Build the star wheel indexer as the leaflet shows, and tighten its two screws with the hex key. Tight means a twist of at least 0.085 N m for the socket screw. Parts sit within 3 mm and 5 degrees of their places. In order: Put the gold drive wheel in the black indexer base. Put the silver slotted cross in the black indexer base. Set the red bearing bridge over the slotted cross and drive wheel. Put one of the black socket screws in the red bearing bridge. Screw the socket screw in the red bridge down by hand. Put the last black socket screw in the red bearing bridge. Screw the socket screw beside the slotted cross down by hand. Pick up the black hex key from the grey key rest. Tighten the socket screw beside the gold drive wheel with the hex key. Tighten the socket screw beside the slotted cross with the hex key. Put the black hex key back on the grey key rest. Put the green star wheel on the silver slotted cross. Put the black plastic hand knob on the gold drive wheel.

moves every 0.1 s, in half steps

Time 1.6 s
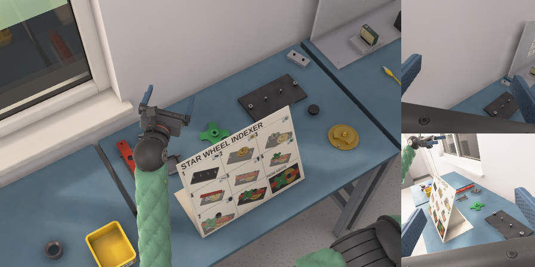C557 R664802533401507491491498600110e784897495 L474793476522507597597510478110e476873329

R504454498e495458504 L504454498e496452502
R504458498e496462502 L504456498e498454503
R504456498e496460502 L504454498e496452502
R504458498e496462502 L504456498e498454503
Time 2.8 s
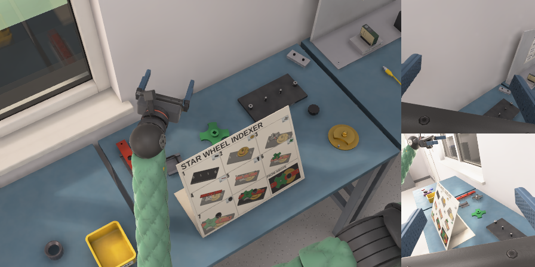C557 R664786533401507491491498600110e784880494 L474777476522507597597510478110e477856329

hold
B500503501
B502510504
B504520507
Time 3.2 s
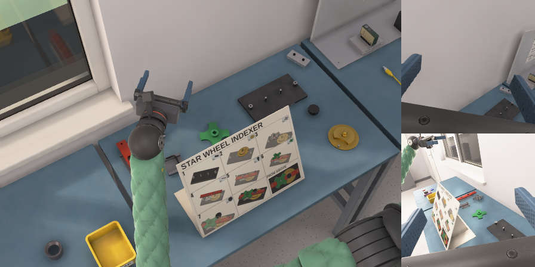C557 R661786532401507490490498599110e781880494 L472776474521507598597511479110e475856328

B505529511
B506537514
B507544517
B508551520
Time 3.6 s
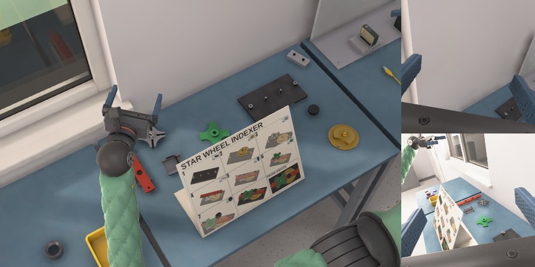C557 R636786528401507485485498599110e761880495 L450777462516507598598510483110e462857317

B508554521
B509556521
B509554521
B508552520
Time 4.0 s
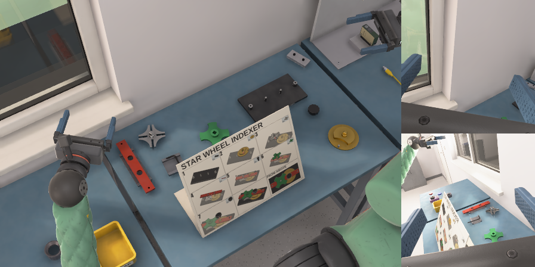C557 R602786520402507479479498598110e730880495 L421777442510507599599510489110e443856299

B507548518
B506542516
B505533513
B504524510
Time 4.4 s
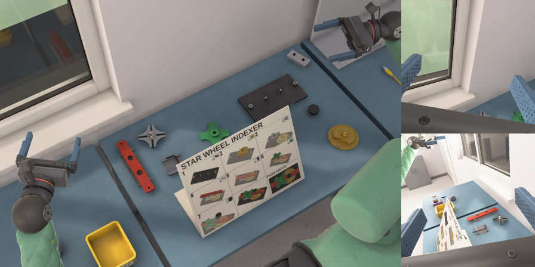C557 R580786513403507475475498597110e707880494 L402777428506507600599510493110e429856284

B503515506
hold
hold
hold
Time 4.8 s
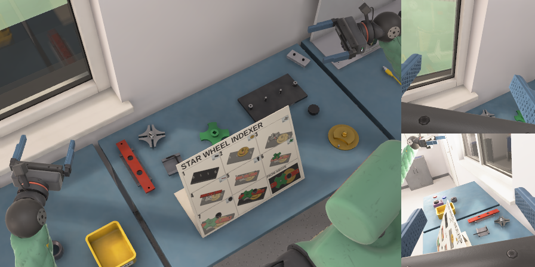C557 R578786513404507474474498597110e702880493 L400777426505507600599510494110e426855281

hold
hold
hold
hold
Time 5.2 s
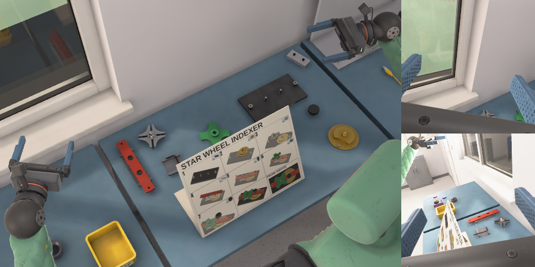C557 R577786512404507474474498597110e702880494 L399777426505507600599510494110e426856281

hold
hold
hold
hold
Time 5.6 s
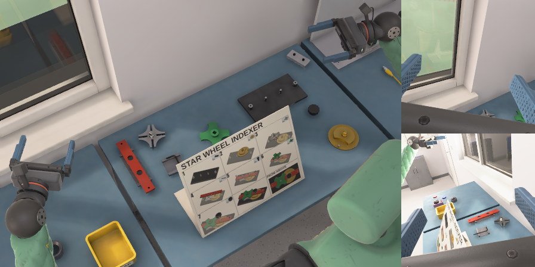C557 R577786513404507475474498597110e702880494 L400777426505507600599510494110e426856281

R500498497
R499500496499500499500
R496500493499498496500
R493500490497496494500 L504496499
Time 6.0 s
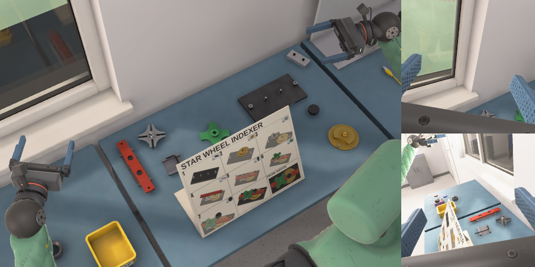C557 R576786512404509473473499596110e702879495 L400777426505507600599510494110e426856281

R490502490497496494500
R487504487496498493500e487492513
R483506483496496490500e486490517
R480508480494496489500e487484521
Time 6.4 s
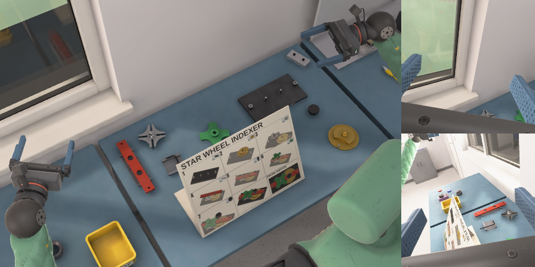C557 R572788509405513471471503596110e700876497 L400777426505507600599510494110e426856281

R479510479493496487500e489480523
R479512476493494484500e489478523
R477512474494494483500e487474524
R477514474493496482500
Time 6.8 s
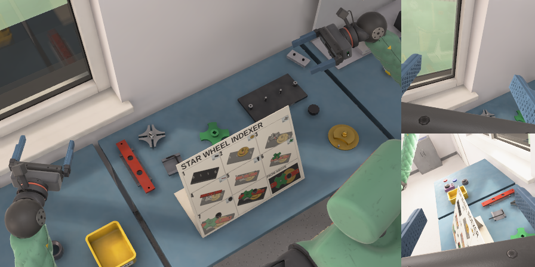C557 R566791504409524466468513594110e699871502 L399777426505507600599510494110e426856281

R477518474492496480500
R476520473492498477500
R476524473490498476500
R479526473492498475500e486462528
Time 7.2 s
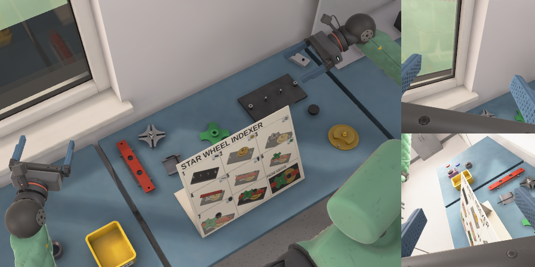C557 R561795499414535463469523592110e697864507 L400777426505507600599510494110e426856281

R482528473493500473500e490458527
R483528472492502472500e489452528
R486532472493502470500e490454527
R489536474493504467500e490456527
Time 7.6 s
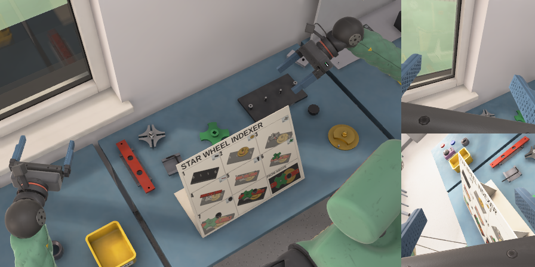C557 R556802493423550461476534591110e696854513 L400777426505507600599510494110e426856281

R493536479493506467500e489450525
R497538480493508467500e491450523
R501540482494510466500e493450521
R506540486494512466500e496450518
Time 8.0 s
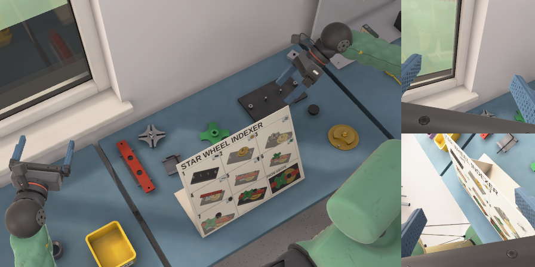C557 R554813488437568462494544590110e695843517 L399777426505507600599510494110e426856281

R510540490497514466500e496450518
R514542492497516466500e496450516
R518542496499518465500e497450514
R523540500499520465500e499446513
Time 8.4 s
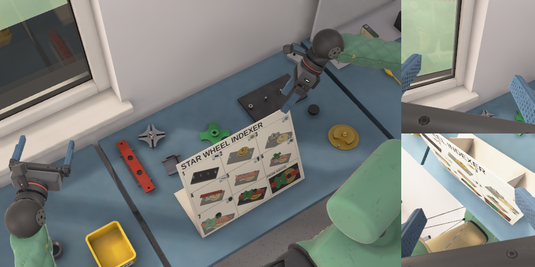C557 R556821487451580467514545588110e696831520 L399777426505507600599510494110e426856281

R528540503500522466500e501448510
R533540504500524466500e504450507
R535538507502524467500e504450504
R540538509503526466500e504448504
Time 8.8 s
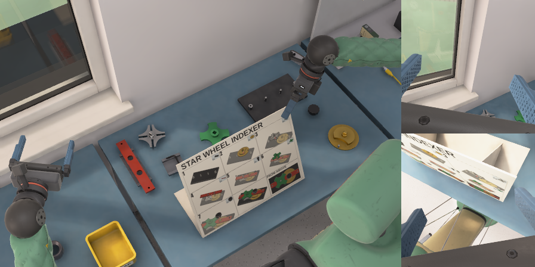C557 R562830488467591474539538584110e699819521 L399777426505507600599510494110e426856281

R542536511504526467500e506450503
R545532514506528469500e507456501
R548528517507528470500e510454499
R551528517506530472500e508458497
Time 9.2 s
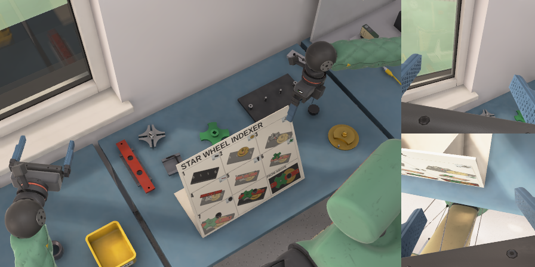C557 R572839492487598484566521573110e702809521 L399777426505507600599510494110e427856281

R554524517507530473500e510458496
R554524517507530473500e511466494
R554516517509528475500e509458494
R554520514507528476500e510464493
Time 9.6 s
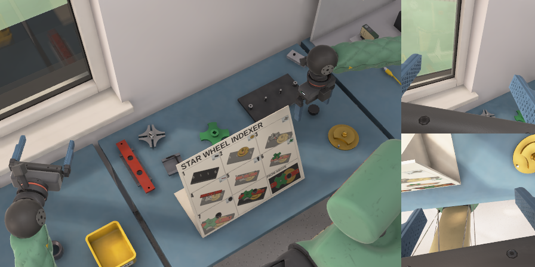C557 R583844495503599490582503557110e706800519 L400777426505507600599510494110e426856281

R552516516509528477500e509472494
R552514516510528479500e513474493
R552512513509526480500e511470492
R554512512507524482500e510476490
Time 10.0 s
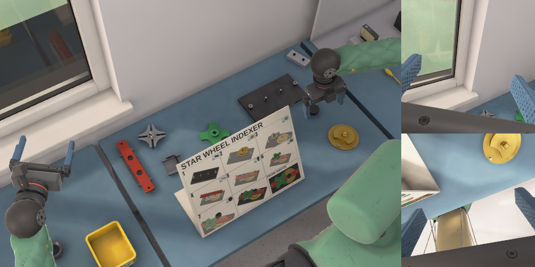C557 R594848499517598494591487538110e710794516 L400777426505507600599510494110e426857281

R548508512509524483500e511474492
R547508510510522484500e509476492
R545506509509520486500e509480492
R541504507507520487500e507482493
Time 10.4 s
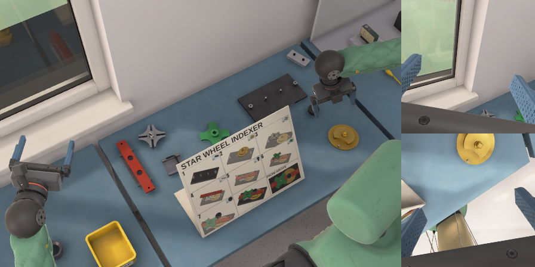C557 R604850501527596497594474522110e714789513 L399777426505507600599510494110e426856281

R541504507507520487500e507484493
R537504506507518487500e504486496
R534502506507514490500e501490496
R530502504506512492500e503492497
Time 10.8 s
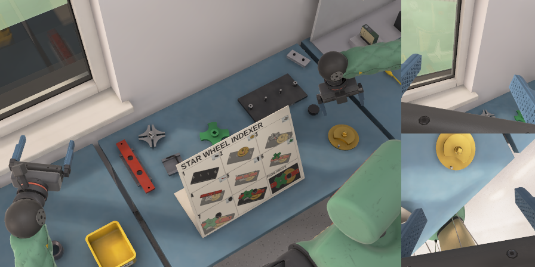C557 R610851502534594498594467510110e717786511 L400777426505507600599510494110e426856281

R528502503506512492500e499492499
R523500503504510493500e497494500
R518500501503508494500e500492500
R516500501503506497500e494494500
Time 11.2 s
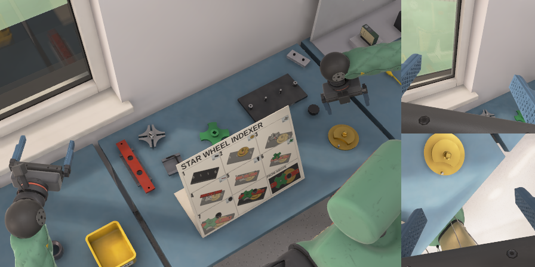C557 R615851503539592498592461501110e719784509 L400777426505507600599510494110e426856281

R514500500503506497500e496498501
Re494498503
hold
R504498499
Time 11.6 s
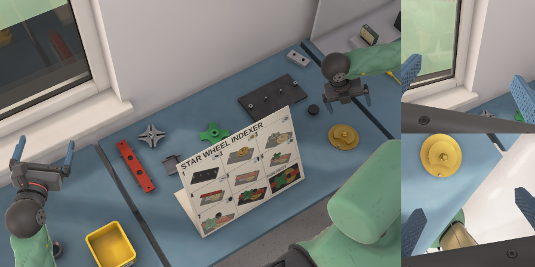C557 R616852503540592498592460498110e719784509 L400777426505507600599510494110e426856281

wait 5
R504498499
hold
R504496499
hold
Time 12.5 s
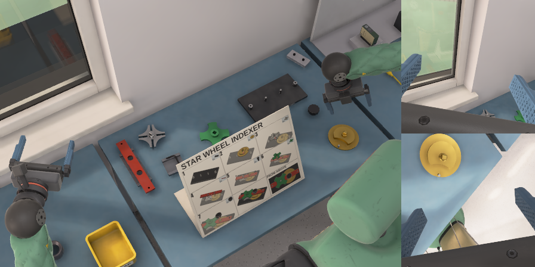C557 R616851503540592498592460499110e720784509 L400777426505507600599510494110e426856281

hold
R506514503506506500500
R511530506513514501500
R517546511517522503500
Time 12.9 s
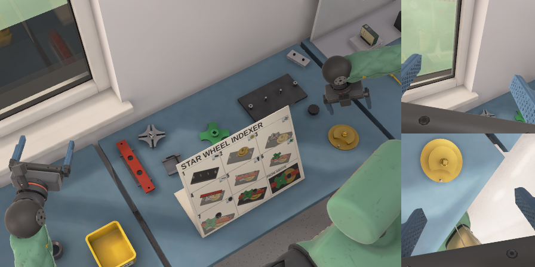C557 R617856504539592500592461490110e720786508 L399777426505507600599510494110e426856281

R520554514521526504500
R523560517524528504500
R523560517523530506460e516520493
R523560517523530506460e511518494
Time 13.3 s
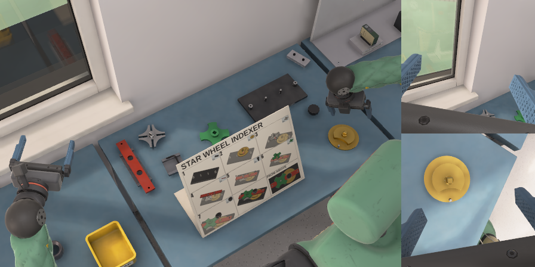C557 R622869508537593507588468464110e724791506 L400777426505507600599510494110e426856281

R523560517524530507460e513522493
R521560516523528509460e510524493
R521562516523530509470e511524494
R517562511523530509500e503522500
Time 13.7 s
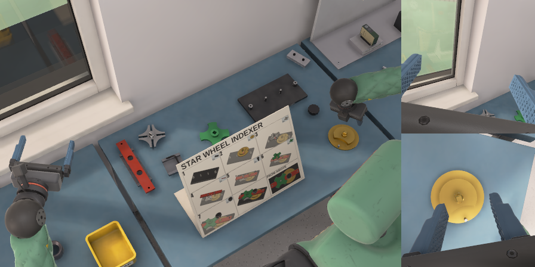C557 R625881511535593514580479443052e728796504 L400777426505507600599510494110e426856281

R514562509521528510500e499522501
R510562507521528510500e499526504
R507556504520526511500e497534503
R504544501516520510500e496528504
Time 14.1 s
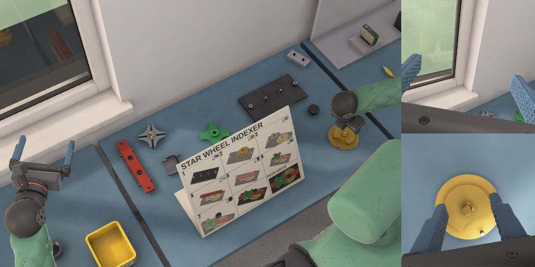C557 R627896513531592522565496424052e729802503 L400777426505507600599510494110e426856281

R504530499511512506500
R503514500506506503500
R501502499
hold
hold
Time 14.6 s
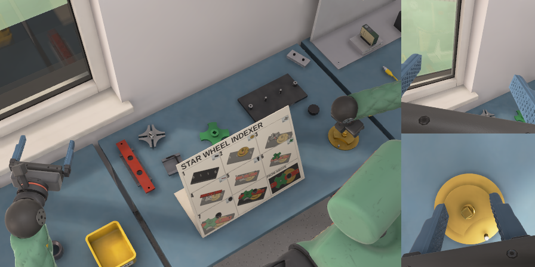C557 R627899513531592524562500422052e729804503 L400777426505507600599510494110e426856282

R496502499500500500482
R489510500
R492520500
R497528500
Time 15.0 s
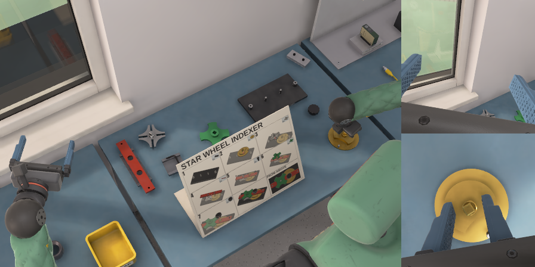C557 R625901513531592524562500422034e726805506 L400777426505507600599510494110e426856282

R501524499
R504518499
R504508499
R503502500
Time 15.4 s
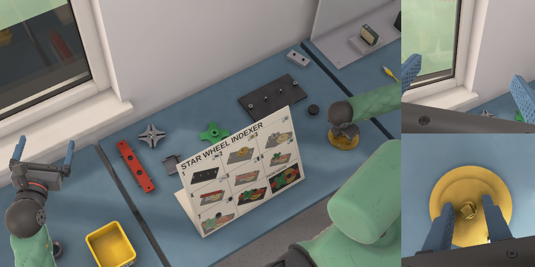C557 R625906513531592524562500422034e725806507 L400777426505507600599510494110e426856281

hold
R501498499500500500466
hold
hold
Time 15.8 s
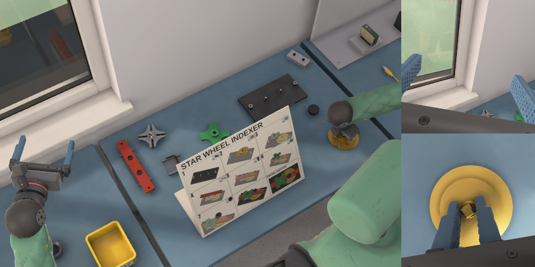C557 R625906513531592524562500422019e725806507 L400777426505507600599510494110e426856281

hold
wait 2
R503486500500496500500
R501474501500492500500
R494464506501482501500
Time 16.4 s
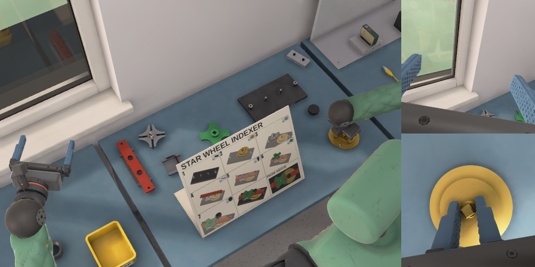C557 R625904513530592525564499423020e726806506 L400777426505507600599510494110e426856281

R489460508501472501500
R482462513500466500500e497486503
R477468517500464500500e490484504
R476474521501462499500e490486507
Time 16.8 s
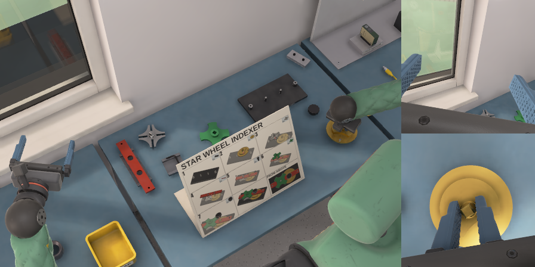C557 R621897516523592531581500441020e727803505 L400777426505507600599510494110e426856281

R476476521501462499500
R473476521500462500500
R474476523500462500500
R474478523501462501500
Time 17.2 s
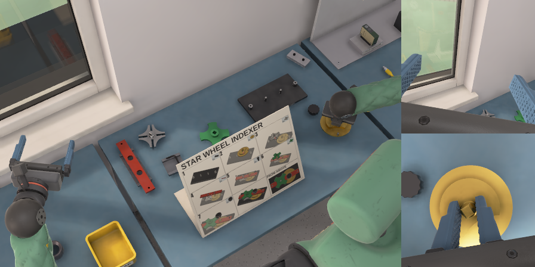C557 R616894521514592536594499466020e727802504 L400777426505507600599510494110e426856281

R474480523501462501500
R474482523500462500500e491488506 Le496492501
R474484523500462500500e491486506
R473482524501462501500
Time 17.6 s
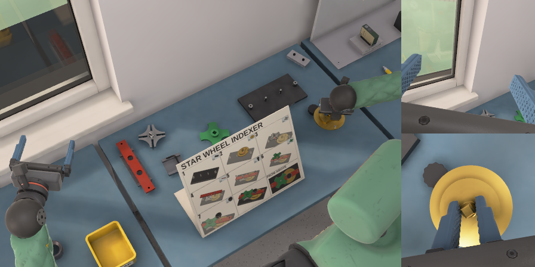C557 R609891527502592538600500495020e728800504 L400777426505507600599510494110e426856281

R474484523501464501500
R473484524501462499500
R473486524501462499500
R472486525501462501500
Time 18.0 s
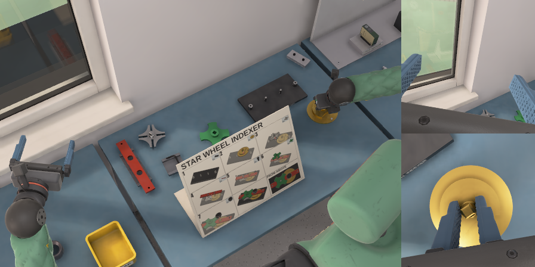C557 R603889532492592538597499523020e728799504 L400777426505507600599510494110e426856281

R472486523501462501500e489488508
R474486523500464500500
R473488524500462500500
R473490524500462500500
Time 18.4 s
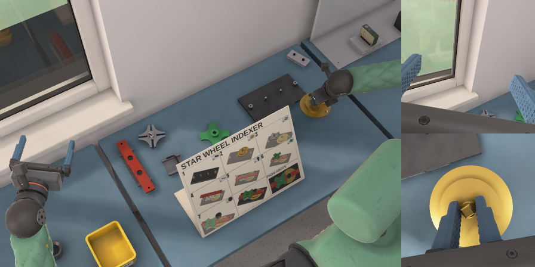C557 R597888538481592534587500549020e726797505 L400777426505507600599510494110e426856281

R472490523501462501500
R472490525501462501500
R473490524500462500500e477486517
R472490525500462500500e474482520
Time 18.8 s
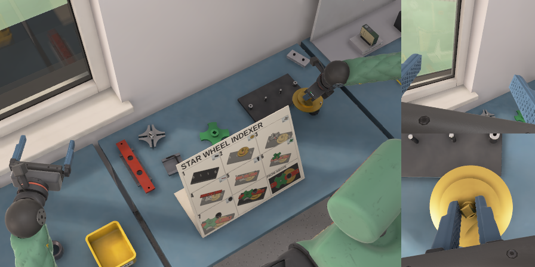C557 R591888543473592528572500569020e723796507 L400777426505507600599510494110e426856281

R472492525501462501500e472488520
R473494524501462501500e467490521
R474496523500464500500e466490522
R473494524500462500500
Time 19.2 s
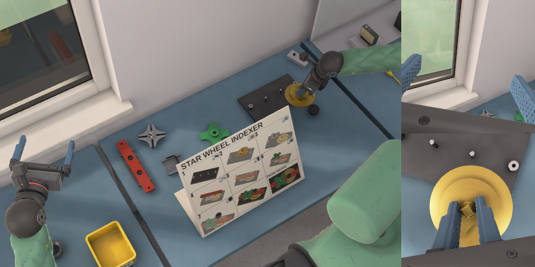C557 R583888549466592517546500589020e718794511 L400777426505507600599510494110e426856281

R474498525501462501500
R473500524501462501500
R473498524501464501500
R474502523500462500500
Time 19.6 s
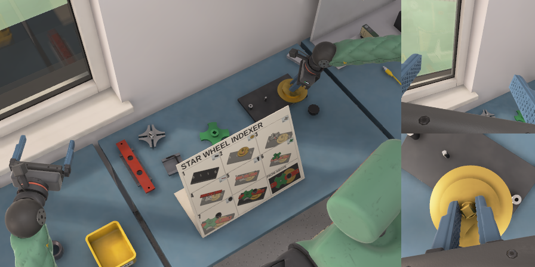C557 R577889554462592507519500598020e711793515 L400777426505507600599510494110e426856281

R474506523500462500500
R476506521501464501500e449506528
R480510517501466501500e456504524
R486508514501472501500
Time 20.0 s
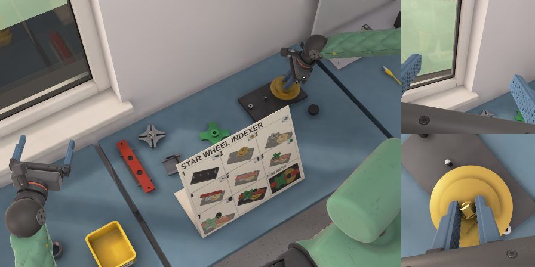C557 R572891559461592498495501600020e703794520 L400777426505507600599510494110e426856281

R494508508501482501500
R499500504501490501500
R501494499
hold
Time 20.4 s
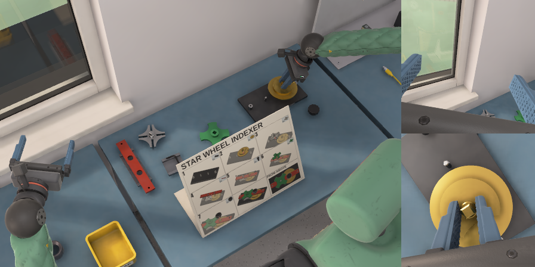C557 R570894561461592493483500598020e701796521 L400777426505507600599510494110e426857281

hold
hold
hold
R497496503499498501500
R493498504499494501500
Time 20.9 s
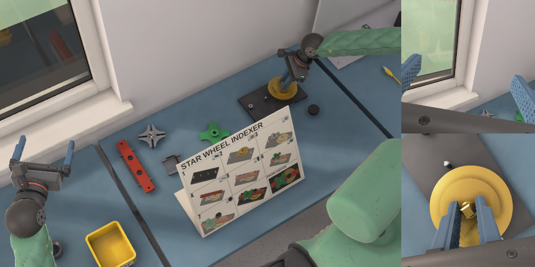C557 R569894561461592493483500598020e700796521 L400777426505507600599510494110e426856281

R497502503
R503506500
R506506497
R504502496
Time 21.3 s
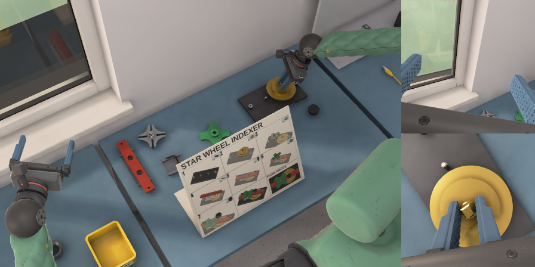C557 R568896561461592492480500598020e699797522 L400777426505507600599510494110e426857281

R504498499
hold
R501496501
R500496500
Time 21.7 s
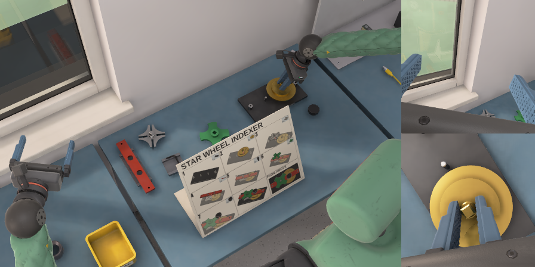C557 R568897561461592492480500598020e699797522 L400777426505507600599510494110e426857281

R501498499
R504500499
R504510499
R504516499
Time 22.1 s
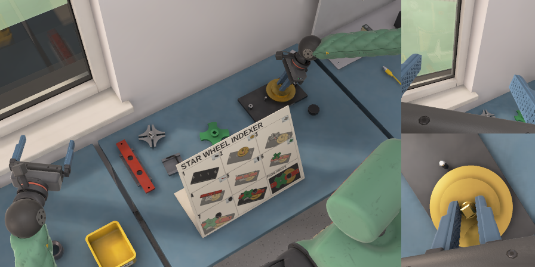C557 R568899561461592492480500598020e699798522 L400777426505507600599510494110e426856281

R501512499
R503504500
R503498500
R504496499
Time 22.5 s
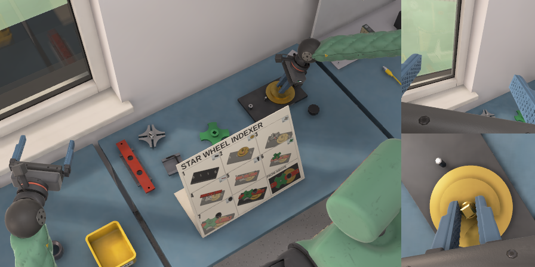C557 R568902561461592492480500598020e698800523 L400777426505507600599510494110e426856281

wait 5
R501492499
hold
hold
hold
R501498499500500500515
hold
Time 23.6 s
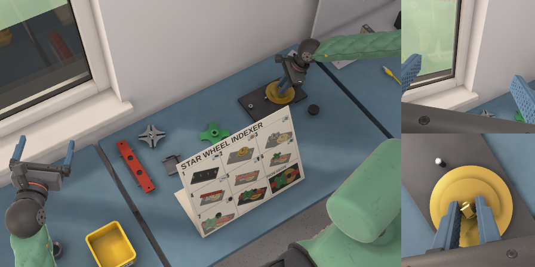C557 R568902561461592492480500598020e698800523 L400777426505507600599510494110e426856281

hold
hold
hold
hold
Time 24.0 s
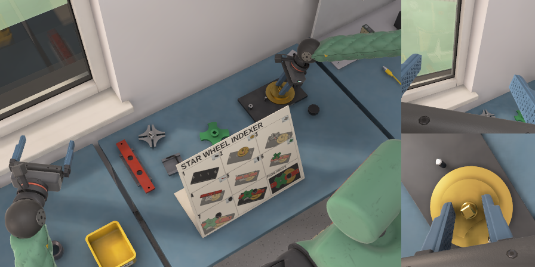C557 R568902561461592492480500598035e697800523 L399777426505507600599510494110e426856281

R504498499
hold
hold
R497474497500502500500
R487450493500504500517e486480506
